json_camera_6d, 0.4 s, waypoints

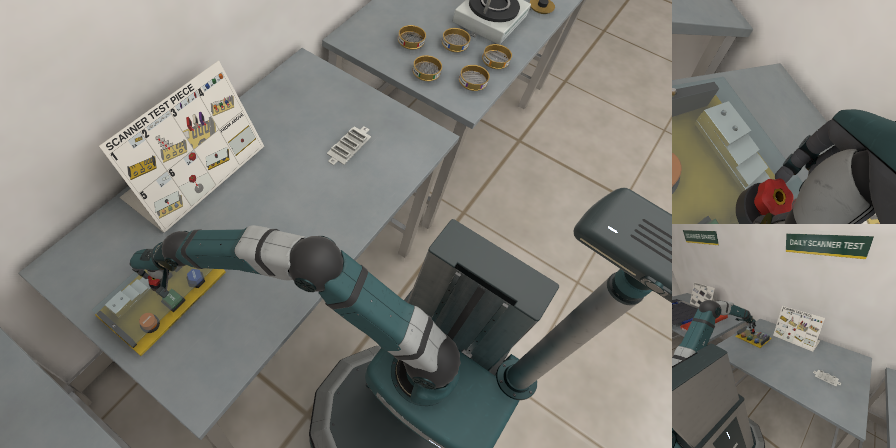R -456 136 1314, -5 53 85, -93 -34 16, 19, tips 14 23 125, 16 71 125, 6 43 70. Base. Camera 1301, 5 -53 -85
{"arm": {"position": [-0.456, 0.136, 1.314], "rotation": [-0.376, 0.774, -0.509, -0.925, -0.343, 0.163], "gripper": 0.019, "thumb": [0.014, 0.023, 0.125], "index": [0.016, 0.071, 0.125], "middle": [0.006, 0.043, 0.070]}, "base": [0.000, 0.000, 0.000]}

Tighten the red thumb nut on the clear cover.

{"arm": {"position": [-0.455, 0.136, 1.314], "rotation": [-0.376, 0.774, -0.510, -0.925, -0.342, 0.163], "gripper": 0.004, "thumb": [-0.002, 0.034, 0.124], "index": [0.032, 0.061, 0.125], "middle": [0.006, 0.043, 0.071]}, "base": [0.000, 0.000, 0.000]}
